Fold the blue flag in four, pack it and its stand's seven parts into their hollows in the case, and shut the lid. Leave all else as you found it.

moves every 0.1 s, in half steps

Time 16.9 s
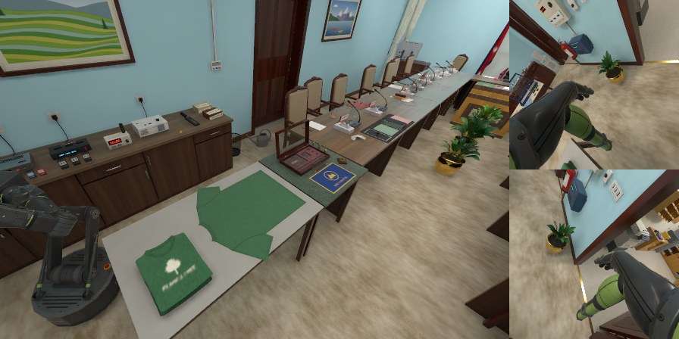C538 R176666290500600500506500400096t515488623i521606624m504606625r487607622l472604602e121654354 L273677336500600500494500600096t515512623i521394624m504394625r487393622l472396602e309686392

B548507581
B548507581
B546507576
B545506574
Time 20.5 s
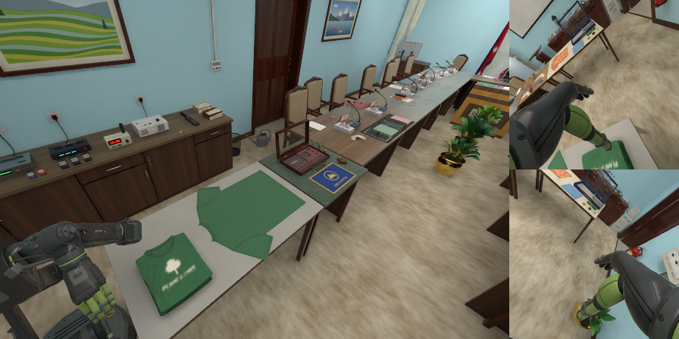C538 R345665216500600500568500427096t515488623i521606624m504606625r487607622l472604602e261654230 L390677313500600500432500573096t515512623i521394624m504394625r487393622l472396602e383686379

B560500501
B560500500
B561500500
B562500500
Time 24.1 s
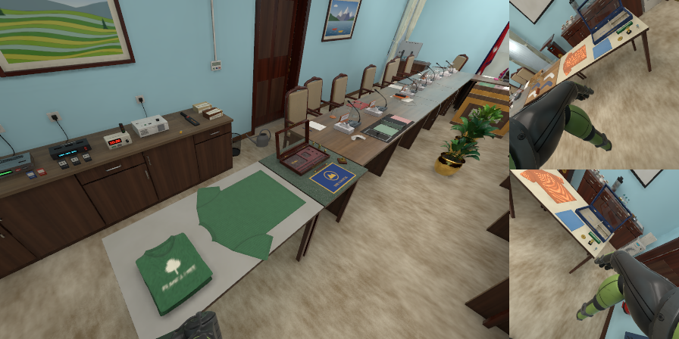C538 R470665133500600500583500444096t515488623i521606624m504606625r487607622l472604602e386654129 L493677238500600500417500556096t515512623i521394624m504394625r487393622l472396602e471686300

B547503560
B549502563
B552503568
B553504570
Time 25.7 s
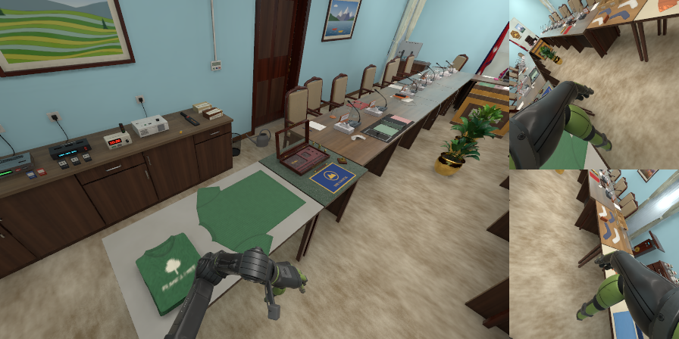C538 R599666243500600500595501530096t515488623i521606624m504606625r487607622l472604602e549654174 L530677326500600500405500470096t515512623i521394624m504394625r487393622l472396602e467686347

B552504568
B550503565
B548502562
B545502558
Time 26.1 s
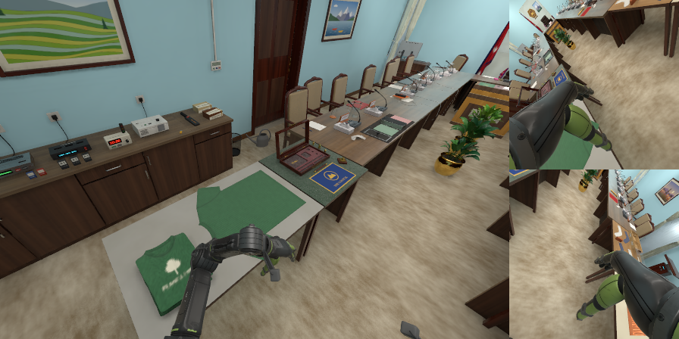C538 R610665281500600500587500549096t515488623i521606624m504606625r487607622l472604602e576654203 L526677348500600500413500451096t515512623i521394624m504394625r487393622l472396602e461686356

B540502553
B537502549
B533502544
B529501538
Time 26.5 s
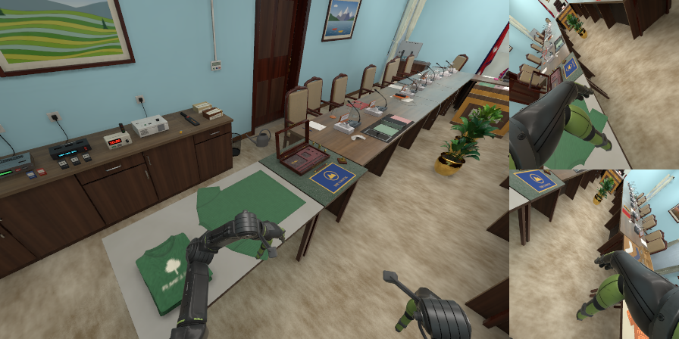C538 R614666310500600500579500561096t515488623i521606624m504606625r487607622l472604602e592654228 L521677364500600500421500439096t515512623i521394624m504394625r487393622l472396602e454686361

B525500532
B521500527
B516501521
B512500515
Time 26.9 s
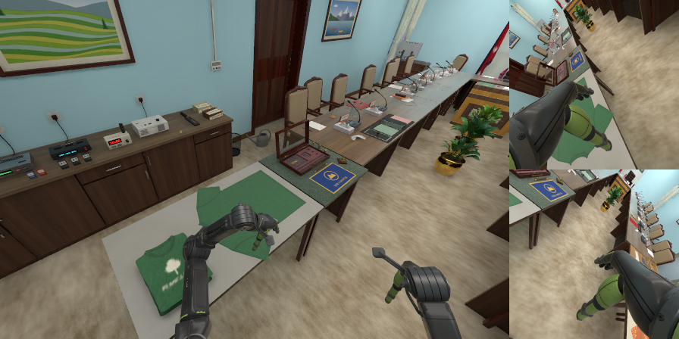C538 R614666327500600500574501568096t515488623i521606624m504606625r487607622l472604602e599654242 L517677372500600500427500432096t515512623i521394624m504394625r487393622l472396602e451686364

B507500509
B503500504
B502500501
B504500500
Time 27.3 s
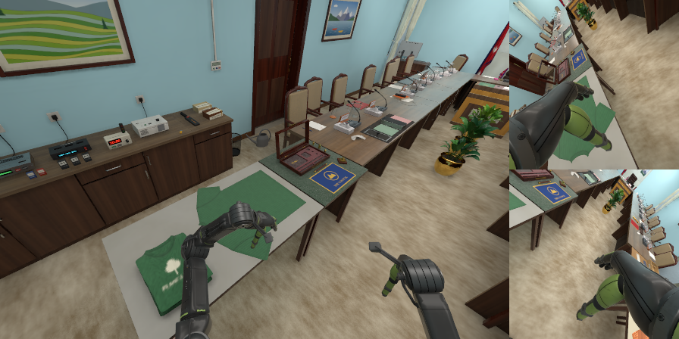C538 R614665330500600500572500569096t515488623i521606624m504606625r487607622l472604602e601654246 L516677373500600500428500431096t515512623i521394624m504394625r487393622l472396602e450686365

B507500499
B510500500
B513500500
B515500500
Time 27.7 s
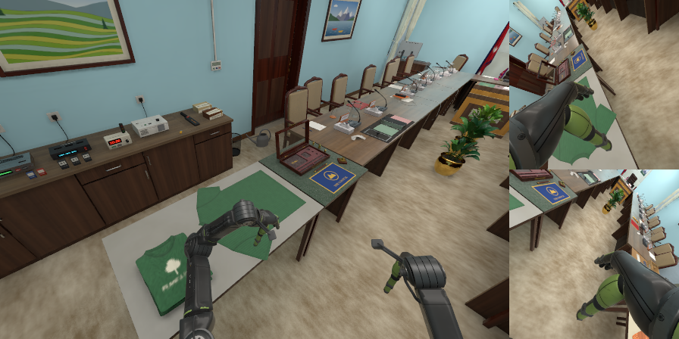C538 R617666333500600500572500569096t515488623i521606624m504606625r487607622l472604602e604654249 L519677377500600500428500431096t515512623i521394624m504394625r487393622l472396602e454686368

B518500500
B521500500
B524500500
B526500500
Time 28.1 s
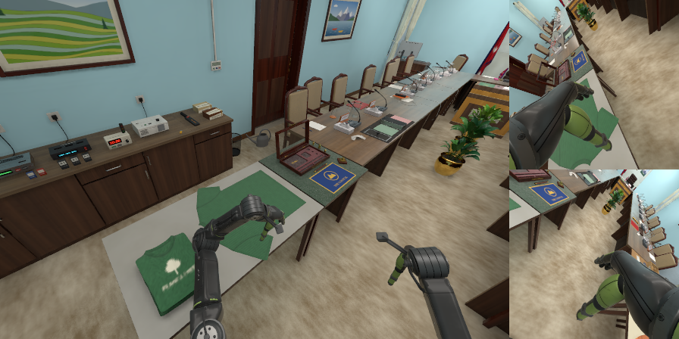C538 R623665339500600500572500569096t515488623i521606624m504606625r487607622l472604602e610654255 L526677383500600500428500431096t515512623i521394624m504394625r487393622l472396602e460686374

B528500500
B531500500
B533500501
B536500501
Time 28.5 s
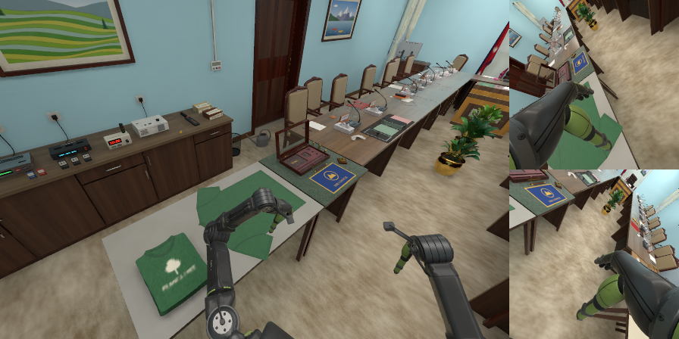C538 R633666348500600500572500569096t515488623i521606624m504606625r487607622l472604602e620654264 L535677392500600500428500431096t515512623i521394624m504394625r487393622l472396602e470686383

B538500500
B540500500
B542500500
B544500500
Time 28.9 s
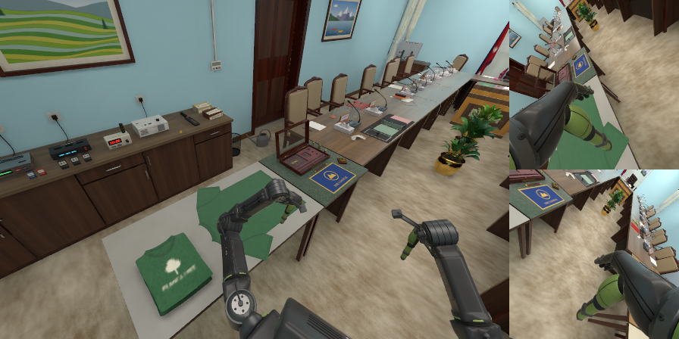C538 R646666361500600500572500569096t515488623i521606624m504606625r487607622l472604602e633654276 L548677404500600500428500431096t515512623i521394624m504394625r487393622l472396602e482686395

B547500500
B549500501
B550500501
B551500500
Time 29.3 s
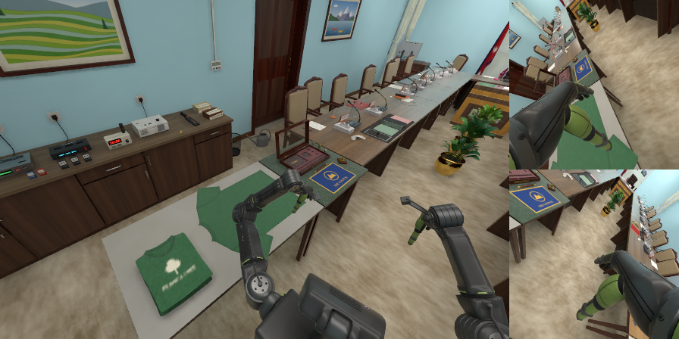C538 R661666376500600500572500569096t515488623i521606624m504606625r487607622l472604602e648654291 L563677419500600500428500431096t515512623i521394624m504394625r487393622l472396602e497686410

B553500500
B554500500
B556500500
B558500500
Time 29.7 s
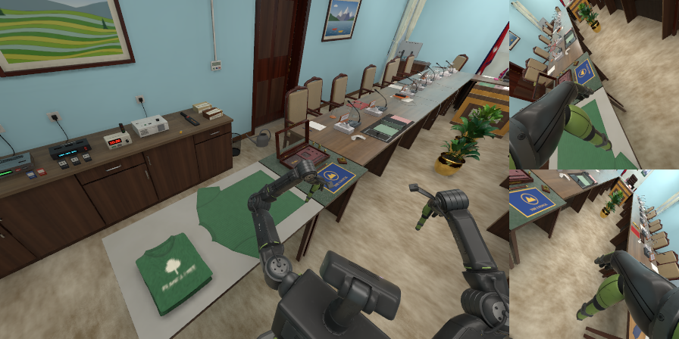C538 R678665392500600500572500569096t515488623i521606624m504606625r487607622l472604602e665654308 L580677435500600500428500431096t515512623i521394624m504394625r487393622l472396602e515686426

B559500501
B559500501
B560500500
B561500500
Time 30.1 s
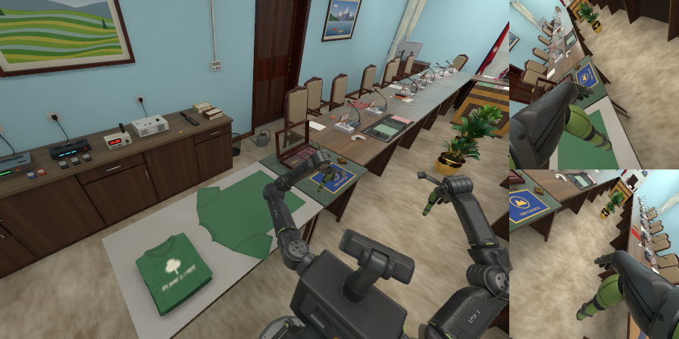C538 R697666410500600500572500569096t515488623i521606624m504606625r487607622l472604602e684654326 L599677454500600500428500431096t515512623i521394624m504394625r487393622l472396602e533686444

B562500500
B561500501
B562500501
B563500500
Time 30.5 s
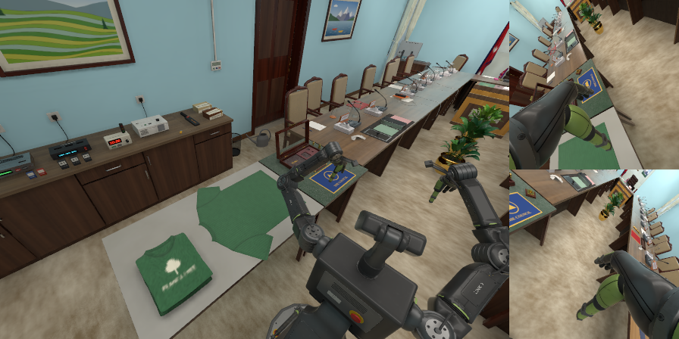C538 R716665429500600500572500569096t515488623i521606624m504606625r487607622l472604602e704654345 L618677472500600500428500430096t515512623i521394624m504394625r487393622l472396602e553686463

B563500500
B564500500
B564500501
B562500500
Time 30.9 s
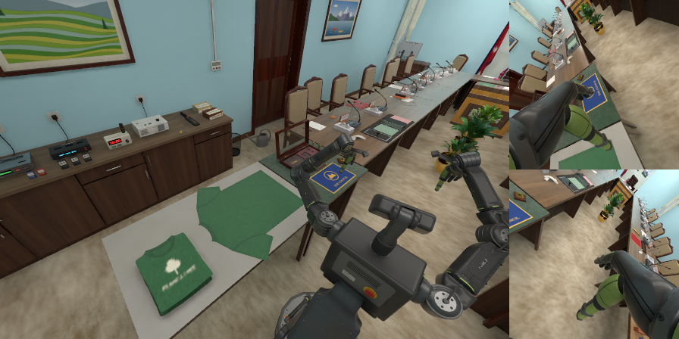C538 R737666449500600500572500569096t515488623i521606624m504606625r487607622l472604602e724654365 L638677492500600500428500430096t515512623i521394624m504394625r487393622l472396602e573686482

B561500500
B561500500
B561500501
B560500501
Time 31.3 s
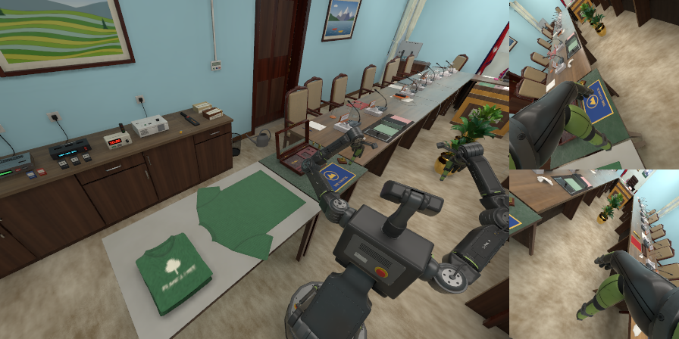C538 R756665468500600500572500570096t515488623i521606624m504606625r487607622l472604602e743654383 L657677511500600500428500430096t515512623i521394624m504394625r487393622l472396602e592686501

B560500500
B559500500
B558500500
B556500501
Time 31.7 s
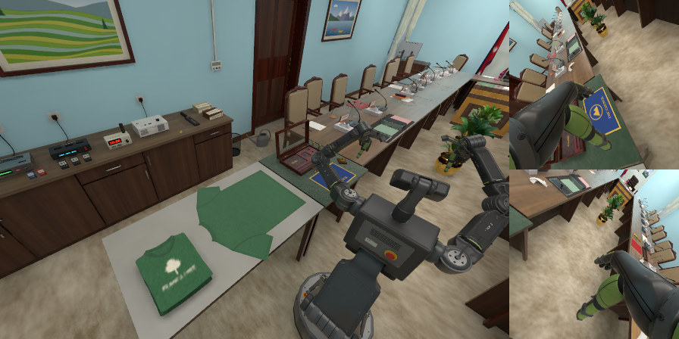C538 R775666486500600500572500570096t515488623i521606624m504606625r487607622l472604602e762654402 L676677529500600500428500430096t515512623i521394624m504394625r487393622l472396602e611686519

B555500501
B553500500
B551500500
B550500500
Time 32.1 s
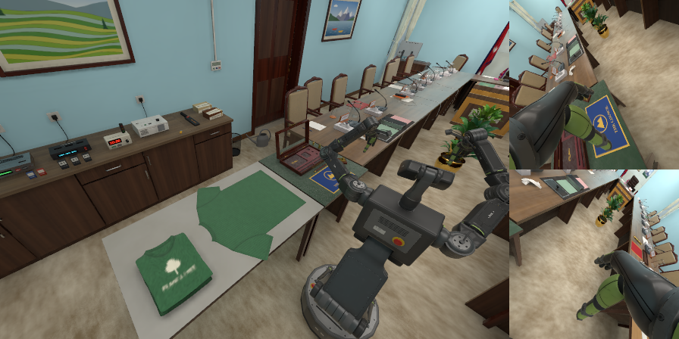C538 R791666503500600500572500570096t515488623i521606624m504606625r487607622l472604602e779654418 L693677545500600500428500430096t515512623i521394624m504394625r487393622l472396602e627686536

B549500500
B547500500
B545500501
B543500501
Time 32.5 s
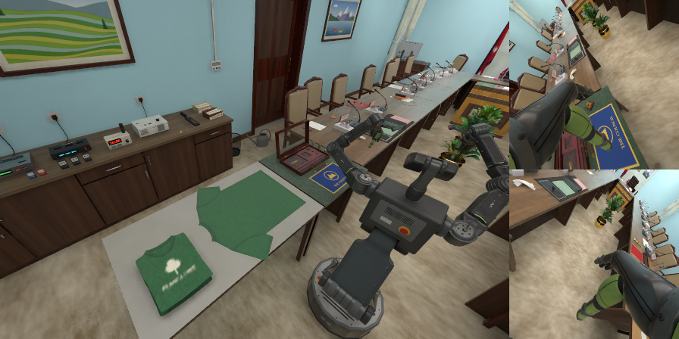C538 R806666517500600500572500570096t515488623i521606624m504606625r487607622l472604602e794654433 L708677560500600500428500430096t515512623i521394624m504394625r487393622l472396602e642686550

B541500500
B538500500
B536500500
B534500500
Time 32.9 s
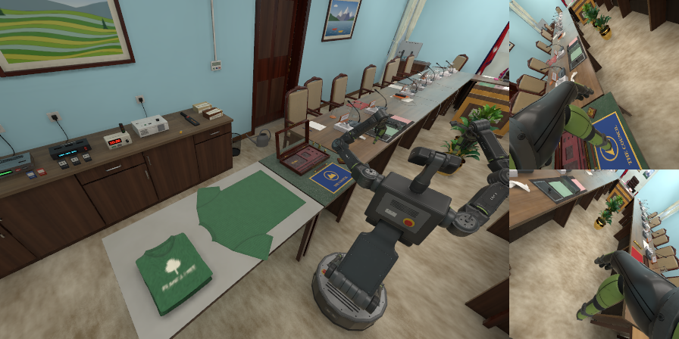C538 R818666529500600500572500570096t515488623i521606624m504606625r487607622l472604602e806654445 L720677572500600500429500430096t515512623i521394624m504394625r487393622l472396602e654686562

B532500500
B528500500
B526500500
B523500501
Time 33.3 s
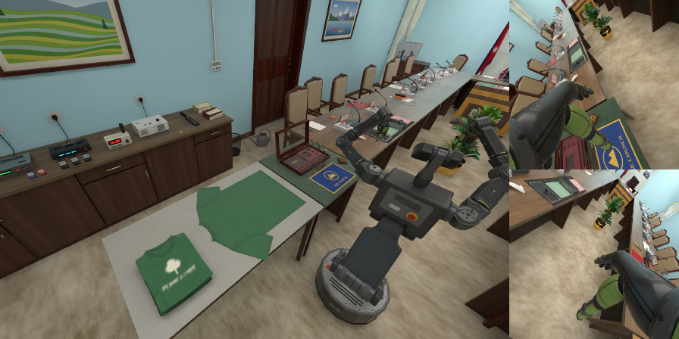C538 R828666539500600500572500570096t515488623i521606624m504606625r487607622l472604602e815654454 L729677581500600500429500430096t515512623i521394624m504394625r487393622l472396602e664686571

B521500501
B519500500
B516500500
B513500500
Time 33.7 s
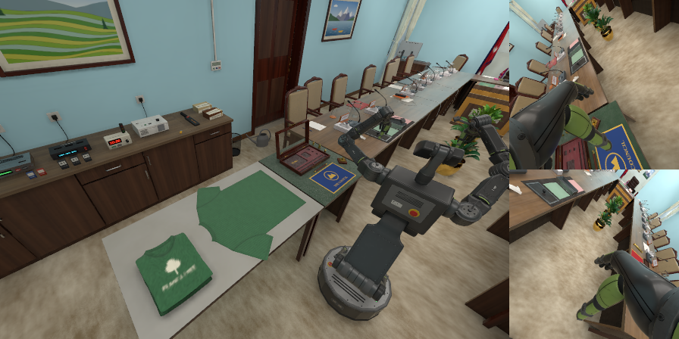C538 R833666544500600500571500570096t515488623i521606624m504606625r487607622l472604602e821654460 L735677587500600500429500430096t515512623i521394624m504394625r487393622l472396602e669686577

B510500500
B508500500
B505500500
hold
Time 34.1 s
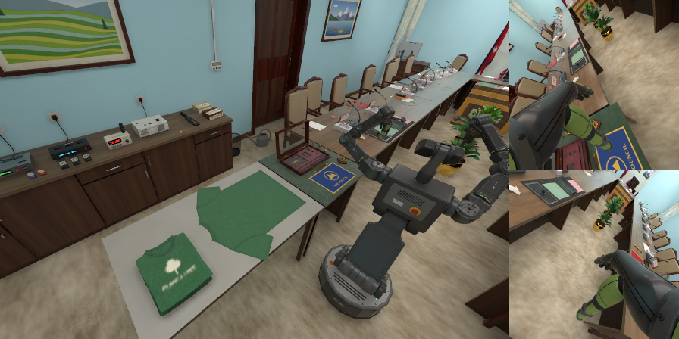C538 R836666547500600500571500570096t515488623i521606624m504606625r487607622l472604602e824654462 L738677589500600500429500430096t515512623i521394624m504394625r487393622l472396602e672686579

hold
hold
B500500501
B502499506
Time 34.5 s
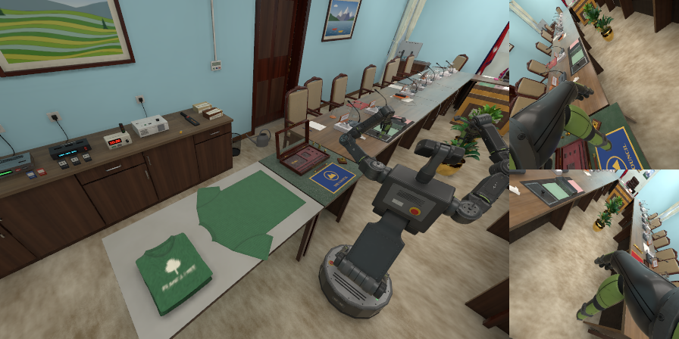C538 R836665547500600500571500570096t515488623i521606624m504606625r487607622l472604602e824654463 L737677589500600500429500430096t515512623i521394624m504394625r487393622l472396602e672686579

B504497513
B506496520
B507495526
B509493533
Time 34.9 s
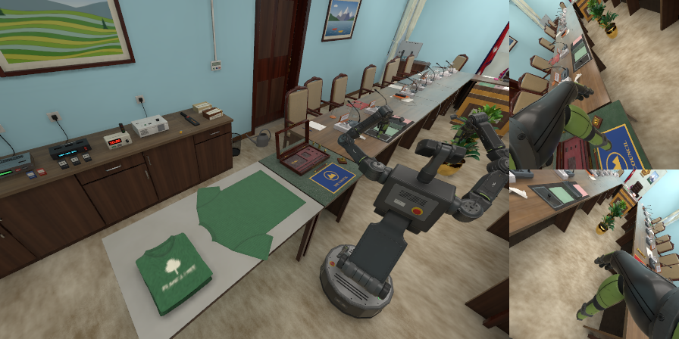C538 R833666554500600500567500574096t515488623i521606624m504606625r487607622l472604602e826654469 L733677591500600500433500426096t515512623i521394624m504394625r487393622l472396602e668686577

B511492539
B514491546
B515490552
B517489557
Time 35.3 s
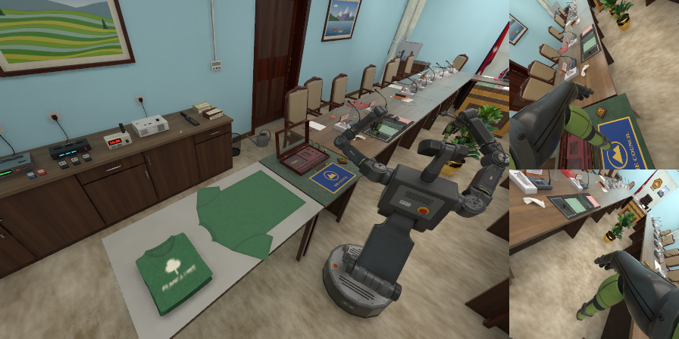C538 R826666570500600500557500582096t515488623i521606624m504606625r487607622l472604602e830654485 L721677592500600500443500417096t515512623i521394624m504394625r487393622l472396602e659686570

B518488562
B519488566
B521487571
B522486573
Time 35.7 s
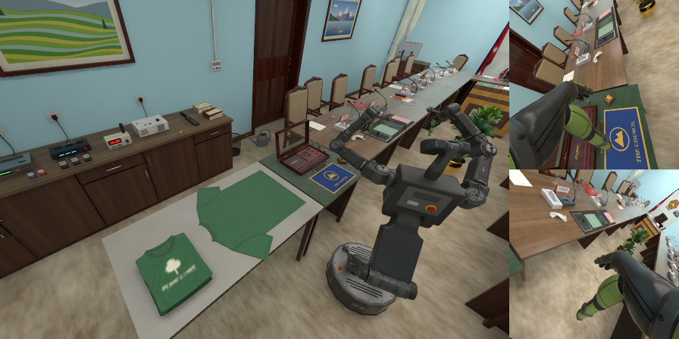C538 R810666591500600500539500592096t515488623i521606624m504606625r487607622l472604602e832654509 L703677592500600500461500408096t515512623i521394624m504394625r487393622l472396602e647686558

B522486577
B523485580
B524485580
B524485582
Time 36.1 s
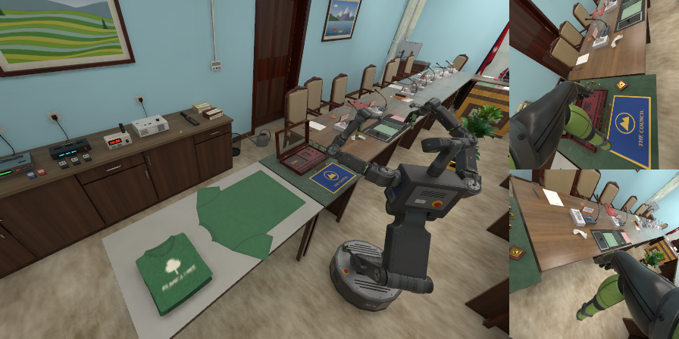C538 R787666612500600500515500599096t515488623i521606624m504606625r487607622l472604602e827654537 L683677587500600500485500401096t515512623i521394624m504394625r487393622l472396602e636686540

B524485583
B525484584
B525484583
B524485580
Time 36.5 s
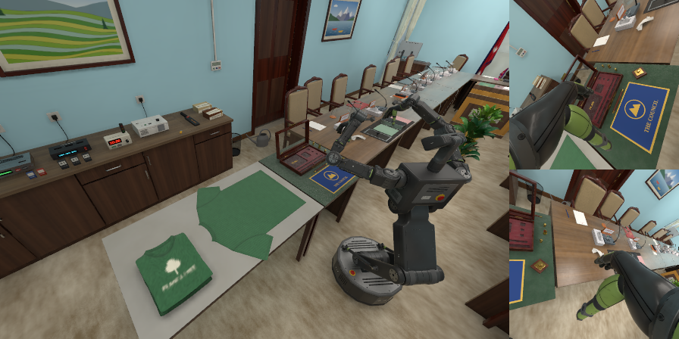C538 R757666627500600500490500599096t515488623i521606624m504606625r487607622l472604602e816654565 L663677577500600500510500401096t515512623i521394624m504394625r487393622l472396602e630686519

B523486579
B523486579
B522486576
B521486571
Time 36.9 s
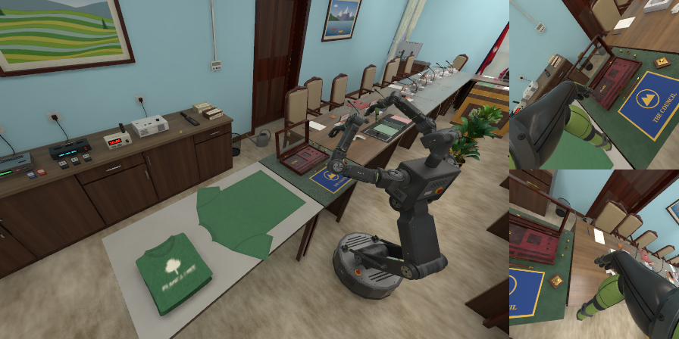C538 R727666634500600500467500594096t515488623i521606624m504606625r487607622l472604602e798654587 L647677563500600500534500406096t515512623i521394624m504394625r487393622l472396602e629686499

B520487567
B518488562
B516489558
B515490553
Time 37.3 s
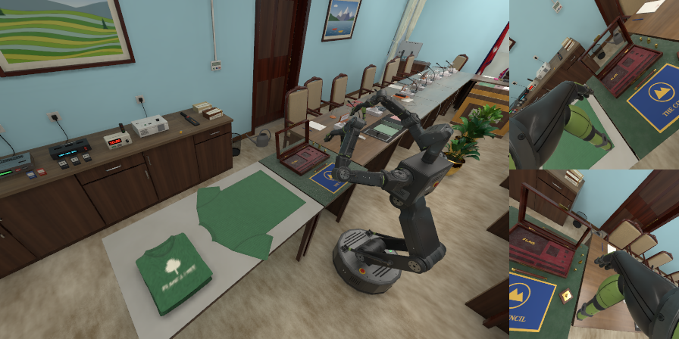C538 R702666635500600500449501586096t515488623i521606624m504606625r487607622l472604602e781654602 L638677549500600500551500414096t515512623i521394624m504394625r487393622l472396602e632686483

B514491548
B512492541
B510493535
B508495528
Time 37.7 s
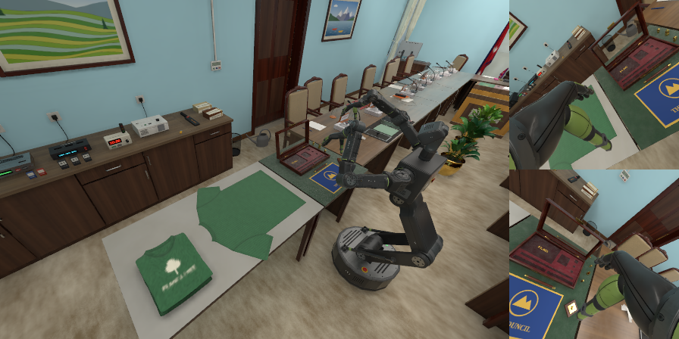C538 R685666632500600500438500579096t515488623i521606624m504606625r487607622l472604602e768654610 L632677539500600500562500421096t515512623i521394624m504394625r487393622l472396602e635686472

B506496522
B504497515
B502498508
hold
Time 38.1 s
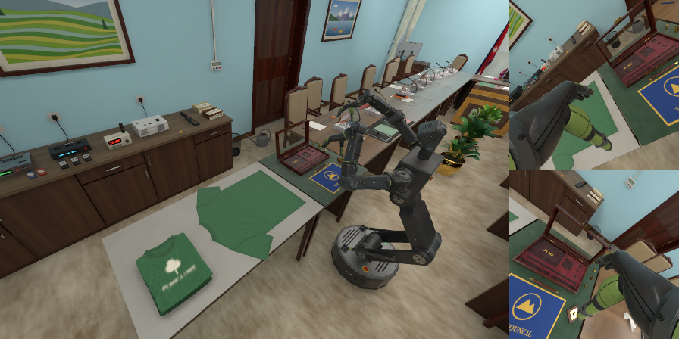C538 R679666630500600500434500575096t515488623i521606624m504606625r487607622l472604602e762654613 L631677534500600500566500425096t515512623i521394624m504394625r487393622l472396602e637686468

hold
hold
hold
R504508502t500505501i500495501m500494500r500494500l500496502 L504506505t500495501i500505501m500506500r500506500l500504502
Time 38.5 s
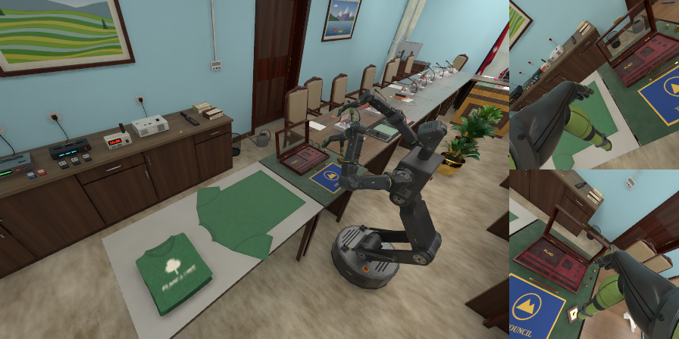C538 R679666630500600500434500575096t515488623i521606624m504606625r487607622l472604602e763654613 L631677534500600500566500425096t515512623i521394624m504394625r487393622l472396602e637686469

R507520502t500511501i500488501m500488500r500488500l500491505 L504516512t500489501i500512501m500512500r500512500l500509505e501502489
R512540506t500513501i500486501m500488500r500488500l500493504 L504534522t500487501i500514501m500512500r500512500l500507504e504500479
R515558509t500512500i500489500m500488500r500488500l501494503 L506550531t500488500i500511500m500512500r500512500l501506503e504504479
R516574511t500512500i500489500m500488500r500488500l501490503 L508564540t500488500i500511500m500512500r500512500l501510503e501514489
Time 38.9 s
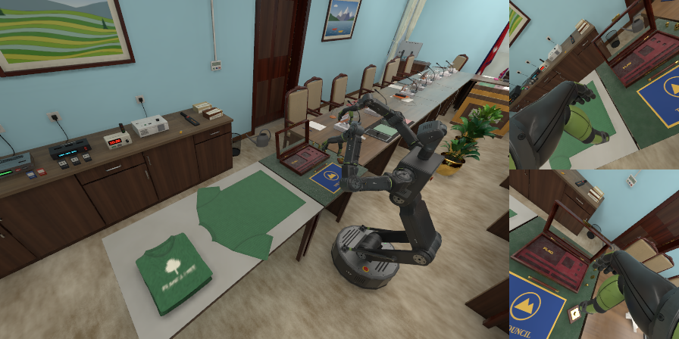C538 R681674631500600500434500576074t515502624i521590626m504592625r488592622l472595607e766659618 L631684539500600500566500425074t515498624i521410626m504408625r488408622l472405607e637687465

R516584511t500512500i500489500m500488500r500488500l500489502 L507572545t500488500i500511500m500512500r500512500l500511502
R514588512t500512500i500489500m500488500r500488500l500487501 L505578546t500488500i500511500m500512500r500512500l500513501
R515586509t500511500i500489500m500488500r500488500l500488500 L505580546t500489500i500511500m500512500r500512500l500512500
R515584509t500509500i500495500m500495500r500495500l500495500 L504578545t500491500i500505500m500505500r500505500l500505500
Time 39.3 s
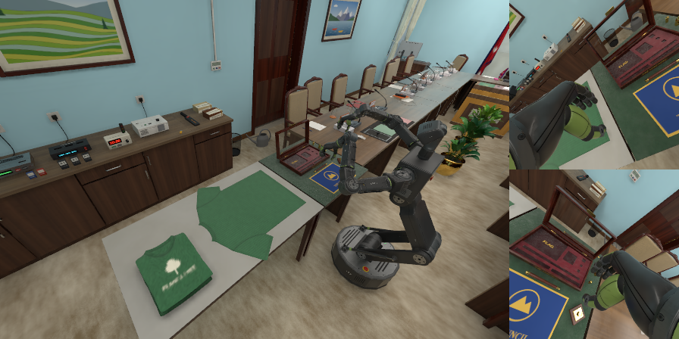C538 R683693634500600500434500576044t515517624i521576626m504576625r488576622l473579609e772669624 L632702549501600500566499425044t515483624i521424626m504424625r488424622l473421609e637693466

R517584509t500502500i500496500m500496500r500496500l500495500 L507576545t500498500i500504500m500504500r500504500l500505500
R517584509t500502500 L507576545t500498500
R516586511t500505499i500495499m500497499 L508576547t500495499i500505499m500503499
R516586511t500501500i500499500m500499500 L507576545t500500499i500501500m500501500
